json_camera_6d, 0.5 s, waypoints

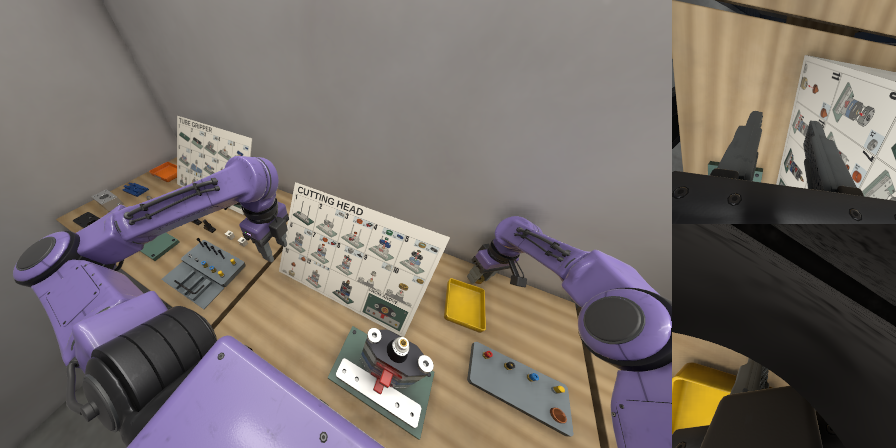R 453 167 711, 0 68 74, 98 -14 13, 36. L -152 61 557, 0 68 73, 49 -64 59, 42. Base. Camera 650, 0 -68 -73
{"right": {"position": [0.453, 0.167, 0.711], "rotation": [-0.189, -0.725, 0.663, 0.982, -0.139, 0.128], "gripper": 0.036}, "left": {"position": [-0.152, 0.061, 0.557], "rotation": [-0.873, -0.358, 0.331, 0.487, -0.641, 0.593], "gripper": 0.042}, "base": [0.000, 0.000, 0.000]}

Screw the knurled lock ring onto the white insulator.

{"right": {"position": [0.416, 0.112, 0.627], "rotation": [-0.582, -0.597, 0.551, 0.813, -0.427, 0.396], "gripper": 0.025}, "left": {"position": [-0.152, 0.061, 0.557], "rotation": [-0.873, -0.358, 0.331, 0.487, -0.641, 0.593], "gripper": 0.042}, "base": [0.000, 0.000, 0.000]}
